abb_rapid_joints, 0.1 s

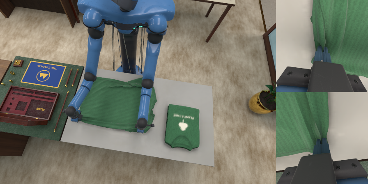R joints 14 37 65 0 -102 -99, 630 -355 15, 1 -1 -100, 100 -8 1, 4. L joints -4 44 54 0 -97 -91, 677 169 17, 1 0 -100, -100 9 -1, 4. Torso joints 568. Base. Camera 917 108 1396, -39 1 -92, -7 100 4
T_ROB_R: MoveAbsJ [14.1,37.1,65.3,-0.3,-102.0,-99.4], vmax, fine, tool0;
T_ROB_R: g_MoveTo 4.0;
T_ROB_L: MoveAbsJ [-4.4,43.6,53.8,0.1,-96.8,-90.7], vmax, fine, tool0;
T_ROB_L: g_MoveTo 4.5;
Set_torso [568.2];
Set_base [0.0,0.0,0.0];

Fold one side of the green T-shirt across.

T_ROB_R: MoveAbsJ [14.1,37.0,64.5,-0.3,-101.7,-99.3], vmax, fine, tool0;
T_ROB_R: g_MoveTo 0.0;
T_ROB_L: MoveAbsJ [-4.5,43.3,53.5,-0.1,-96.5,-90.7], vmax, fine, tool0;
T_ROB_L: g_MoveTo 0.0;
Set_base [-0.2,0.1,0.0];
